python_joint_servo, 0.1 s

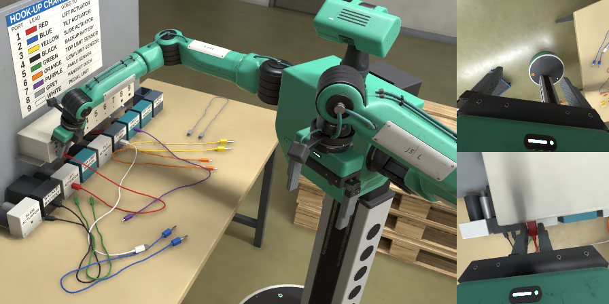R joints 88 73 -102 85 70 -69 77, 604 -637 982, 19 -30 -94, -85 -52 -1, 18. L joints 131 52 -94 95 119 -115 49, 505 318 1404, 0 0 -100, 0 -100 0, 110. Torso joints 717. Base. Camera 1088 761 1968, -54 -63 -56, -80 60 8
right.servo_j([1.533, 1.278, -1.778, 1.481, 1.222, -1.208, 1.335])
right.gripper.move(0.018)
left.servo_j([2.280, 0.914, -1.635, 1.658, 2.076, -2.013, 0.847])
left.gripper.move(0.110)
torso.move(0.717)
base.move(0.000, 0.000, 0.000)

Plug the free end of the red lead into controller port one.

right.servo_j([1.532, 1.279, -1.778, 1.482, 1.223, -1.210, 1.336])
right.gripper.move(0.028)
